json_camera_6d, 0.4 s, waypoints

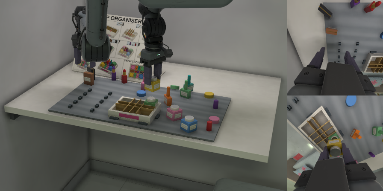R 34 -61 1692, -3 91 41, 68 -28 68, 43. L -249 -140 1884, -3 92 40, 87 22 -44, 66. Base. Camera 767, 3 -92 -40
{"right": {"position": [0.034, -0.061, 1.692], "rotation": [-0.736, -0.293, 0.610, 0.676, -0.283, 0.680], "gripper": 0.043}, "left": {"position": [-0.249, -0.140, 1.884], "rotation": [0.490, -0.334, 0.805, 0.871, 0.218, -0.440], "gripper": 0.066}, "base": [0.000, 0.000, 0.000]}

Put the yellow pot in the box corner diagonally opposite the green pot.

{"right": {"position": [-0.078, -0.043, 1.662], "rotation": [-0.931, -0.171, 0.324, 0.365, -0.363, 0.858], "gripper": 0.033}, "left": {"position": [-0.249, -0.140, 1.883], "rotation": [0.490, -0.335, 0.805, 0.871, 0.218, -0.440], "gripper": 0.066}, "base": [0.000, 0.000, 0.000]}
